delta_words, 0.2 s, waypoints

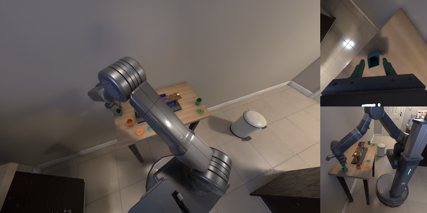R -311 644 462, 0 100 0, 35 0 94, 53. Base. Head 54 52. Camera 1519, 0 79 61, 100 0 0

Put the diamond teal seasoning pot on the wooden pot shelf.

R right 1 down 14 tipaway 0 B500500500
